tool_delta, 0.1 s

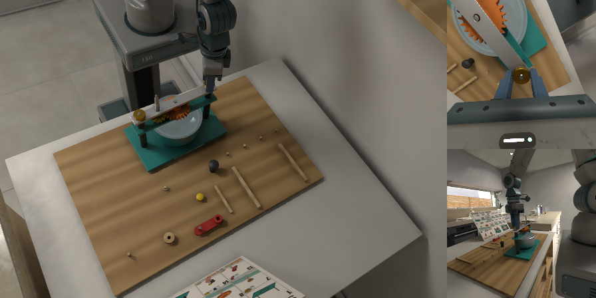R 44 766 640, 0 100 0, -4 0 100, 29. Base. Camera 954, 9 87 49, 99 -11 0

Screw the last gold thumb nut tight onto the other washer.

R500500500500500502471 B500500500
